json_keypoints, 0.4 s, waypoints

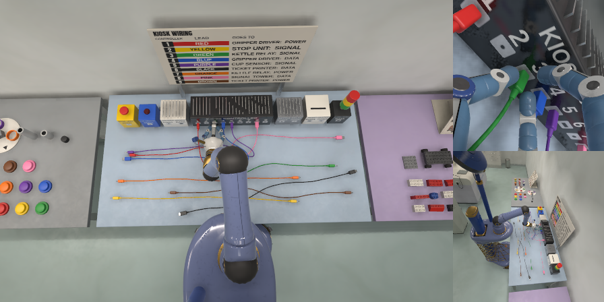R 625 89 65, 92 -4 -38, 14 -89 43, 22, tips 0 -19 147, 16 9 147, -17 9 147. Base. Camera 189 39 1264, 26 0 -97, -3 -100 0
{"arm": {"points": [514.5, 94.0, 110.3, 622.5, 108.0, 55.5, 628.4, 70.3, 73.9], "thumb": [0.0, -19.3, 146.7], "index": [16.4, 9.3, 146.9], "middle": [-17.3, 8.9, 146.6]}, "base": [0.0, 0.0, 0.000]}

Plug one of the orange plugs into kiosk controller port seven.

{"arm": {"points": [454.1, 147.5, 138.2, 543.4, 203.6, 75.3, 569.1, 164.6, 98.6], "thumb": [0.0, -24.4, 146.8], "index": [20.4, 12.3, 146.8], "middle": [-21.1, 11.6, 146.9]}, "base": [-0.1, 0.0, 0.000]}
